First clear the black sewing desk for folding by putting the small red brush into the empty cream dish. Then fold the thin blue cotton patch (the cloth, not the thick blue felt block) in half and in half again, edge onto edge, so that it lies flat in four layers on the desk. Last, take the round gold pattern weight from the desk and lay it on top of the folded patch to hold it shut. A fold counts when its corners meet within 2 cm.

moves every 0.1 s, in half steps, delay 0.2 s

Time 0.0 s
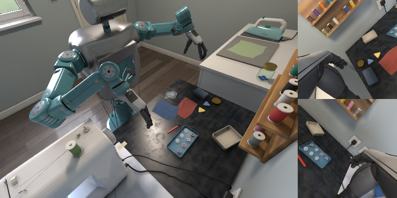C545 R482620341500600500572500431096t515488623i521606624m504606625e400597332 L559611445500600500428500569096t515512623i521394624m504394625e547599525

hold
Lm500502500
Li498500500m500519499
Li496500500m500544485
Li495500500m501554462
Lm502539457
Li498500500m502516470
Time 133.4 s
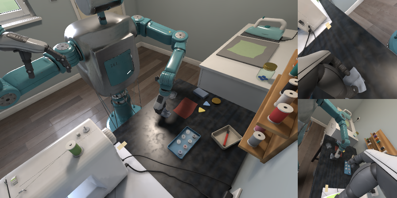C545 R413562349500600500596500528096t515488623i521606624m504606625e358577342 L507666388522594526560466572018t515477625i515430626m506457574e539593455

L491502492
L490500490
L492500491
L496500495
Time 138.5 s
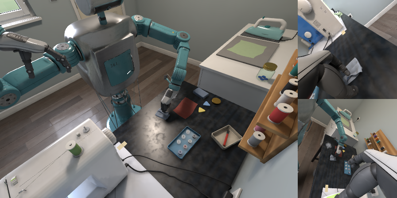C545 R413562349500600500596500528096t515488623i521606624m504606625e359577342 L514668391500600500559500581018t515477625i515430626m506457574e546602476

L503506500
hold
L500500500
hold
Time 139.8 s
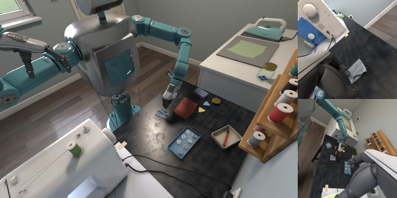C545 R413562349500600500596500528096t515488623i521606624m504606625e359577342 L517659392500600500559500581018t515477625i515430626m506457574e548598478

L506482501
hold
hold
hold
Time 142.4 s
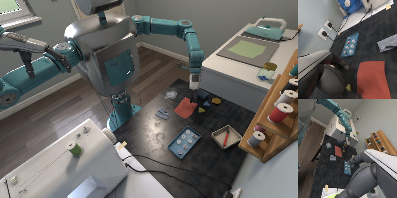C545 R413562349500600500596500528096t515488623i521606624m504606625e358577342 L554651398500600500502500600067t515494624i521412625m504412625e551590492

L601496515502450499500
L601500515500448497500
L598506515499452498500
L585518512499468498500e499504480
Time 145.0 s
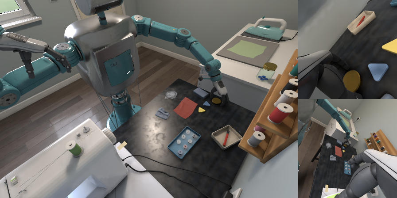C545 R413562349500600500596500528096t515488623i521606624m504606625e359577342 L596671405500600500448500586067t515494624i521412625m504412625e548600484

Lt500495500i500505500m500505500
Lt500496500i500505500m500505500
Lt500501500i500505500m500505500
Li500505500m500505500
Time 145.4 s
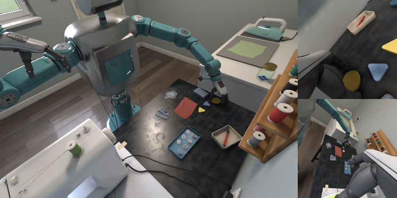C545 R413562349500600500596500528096t515488623i521606624m504606625e359577342 L596671405500600500448500586055t515489624i521419625m504418625e548600484

Li501500500m500505500
Lm500505500
Lt500498500i500501500m500501500
Lt501488499i499507499m500503499
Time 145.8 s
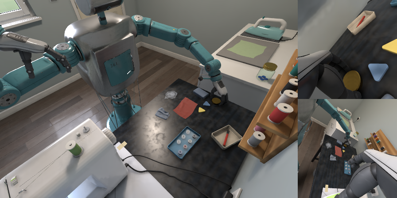C545 R413562349500600500596500528096t515488623i521606624m504606625e359577342 L596671404500600500448500586051t515490624i521423625m504424625e548600484

Lt501478497i499514498m500506498
Lt502472495i500517497m500509497
hold
Lt502472494i499518496m501510497
Lt502472495
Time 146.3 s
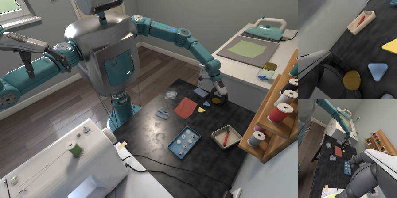C545 R413562349500600500596500528096t515488623i521606624m504606625e359577342 L596671405500600500448500586047t515487624i521425625m504426625e548600484

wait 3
L500486500
L500470500
L502450499
L494438499e511462517
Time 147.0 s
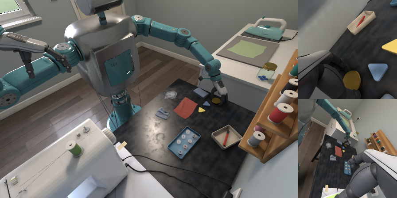C545 R413562349500600500596500528096t515488623i521606624m504606625e359577342 L596671405500600500448500586046t515487624i521425625m504426625e548600484

L469436494
L440444487
L414466481
L400488476
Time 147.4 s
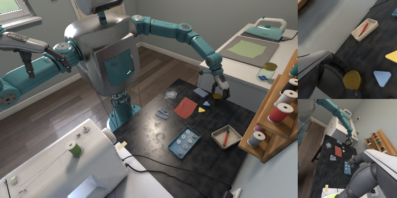C545 R413562349500600500596500528096t515488623i521606624m504606625e358576342 L593659404500600500448500586046t515487624i521425625m504426625e550593488

L391498476
L391498476
L391498476e499502483
L393498474e497504474
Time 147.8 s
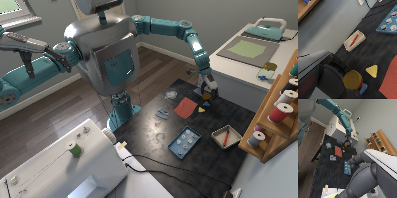C545 R413562349500600500596500528096t515488623i521606624m504606625e358577342 L573655399501600500448500586046t515487624i521425625m504426625e551591491

L393498474e495508465
L391498476e491512458
L391498476e489514452
L393498474e484514446
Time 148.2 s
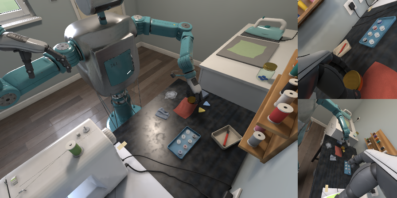C545 R413562349500600500596500528096t515488623i521606624m504606625e359577342 L553655394501600500448501586046t515487624i521425625m504426625e550592486

L391500476e480516441
L394504476e475518438
L405516480e471524441
L421524483e472526451
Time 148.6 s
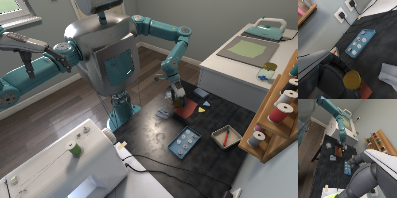C545 R413562349500600500596500528096t515488623i521606624m504606625e358576342 L527655388500600500448500586046t515487624i521425625m504426625e547596475

L446526488e476524465
L467520491e485516479
L485512497
hold
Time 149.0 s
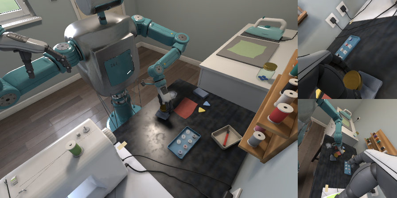C545 R413562349500600500596500528096t515488623i521606624m504606625e358577342 L511659384500600500448500586046t515487624i521425625m504426625e542601464

L500498500
hold
L500502500t501472494m500510498
L499512498
L497524497
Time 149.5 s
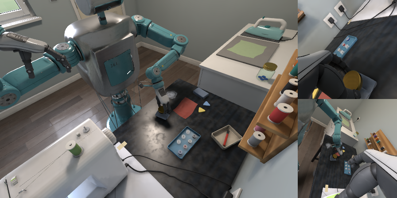C545 R413562349500600500596500528096t515488623i521606624m504606625e359577342 L509661384500600500448500586046t515487624i521425625m504426625e541602463

L497526497
L500524500
L501518502
L503514503
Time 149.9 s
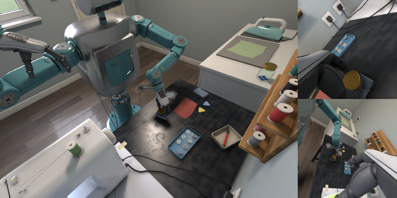C545 R413562349500600500596500528096t515488623i521606624m504606625e359577342 L508665383500600500448500586046t515487624i521425625m504426625e539605463

L504512505t502471494i500519496m501511497
L503510503
L501506502
hold
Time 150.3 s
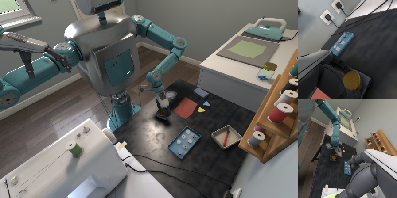C545 R413562349500600500596500528096t515488623i521606624m504606625e359577342 L509669384500600500448500586046t515487624i521425625m504426625e539606464

hold
hold
hold
L500502500500494500500
L500504497500490500500
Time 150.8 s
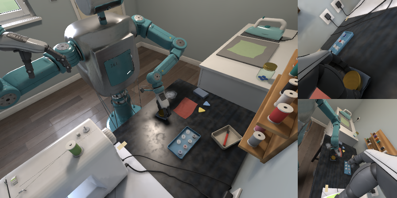C545 R413562349500600500596500528096t515488623i521606624m504606625e359577342 L509669384500600500448500586046t515487624i522425625m504426625e539607464

L499504496500486500500
L496502495500486500500
L496502495500486500500
L497502497500490500500
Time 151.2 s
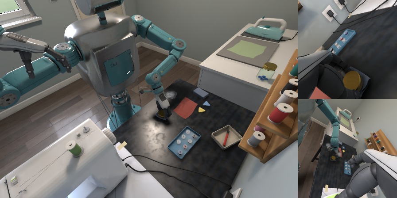C545 R413562349500600500596500528096t515488623i521606624m504606625e359577342 L509670384500600500442500581046t514487624i522425625m504426625e538608463

L499502498e496496493
L500500500500498500500
L500500500
hold
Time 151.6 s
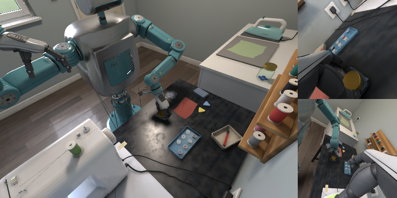C545 R413562349500600500596500528096t515488623i521606624m504606625e359577342 L508670383500600500437500578046t514487624i522425625m504426625e536609461

hold
L500502500
Lt502480497i499510498m500505498
Lt501495500i499498500m500496500
Lt501502500i499492500m500491500
Lt501503500i499492500m500491500
Lt501504500i499494500
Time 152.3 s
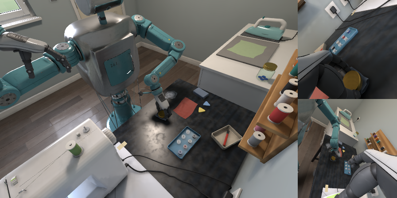C545 R413562349500600500596500528096t515488623i521606624m504606625e358577342 L508671383500600500437500578048t514487624i522424625m504424625e536609461

Li500498500m500498500
Lt500501500
Lm500501500
Li500501500
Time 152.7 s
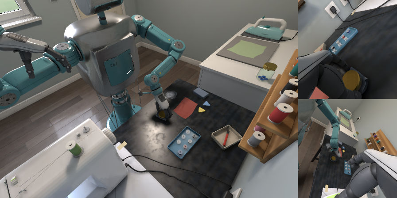C545 R413562349500600500596500528096t515488623i521606624m504606625e358577342 L508671383500600500437500578058t515490624i521416625m504416625e536609461

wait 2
L500488500
L500474500
L500466500
L500460500
L502446499
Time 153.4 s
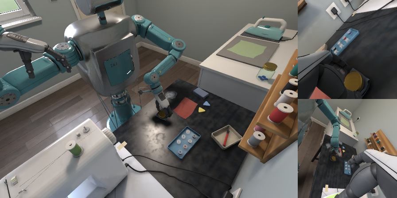C545 R413562349500600500596500528096t515488623i521606624m504606625e358577342 L508667383500600500437500578058t515490624i521417625m504417625e537608461

L506432501e513462497
L521424506e522454508
L537422511e527452520
L547434513
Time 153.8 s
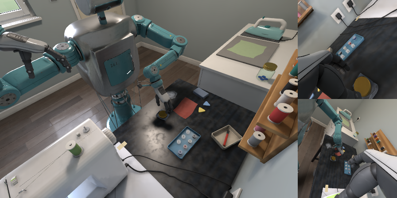C545 R413562349500600500596500528096t515488623i521606624m504606625e358577342 L509655383500600500437500578058t515490624i521417625m504417625e539602460

L546446511
L536464509
L524476506
L511488504
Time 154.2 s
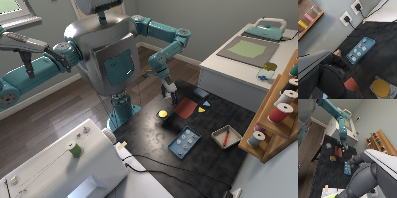C545 R413562349500600500596500528096t515488623i521606624m504606625e358577342 L519642386500600500437500578058t515490624i521417625m504417625e544594466

hold
hold
L500500500
hold
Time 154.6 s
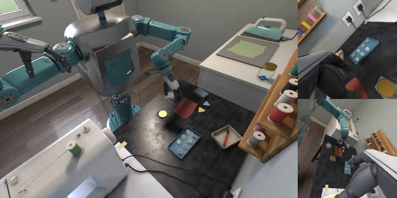C545 R413562349500600500596500528096t515488623i521606624m504606625e358577342 L521639387500600500437500578058t515490624i521417625m504417625e545592468

hold
hold
hold
hold
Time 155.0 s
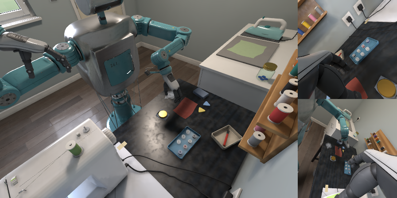C545 R413562349500600500596500528096t515488623i521606624m504606625e358577342 L521639387500600500437500578058t515490624i521417625m504417625e545592468

hold
hold
hold
hold
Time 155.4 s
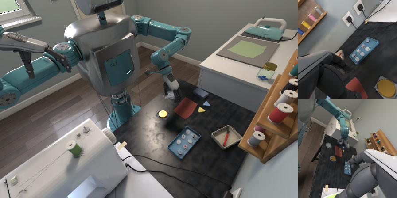C545 R413562349500600500596500528096t515488623i521606624m504606625e358577342 L521639387500600500437500578058t515490624i521417625m504417625e545592468

done
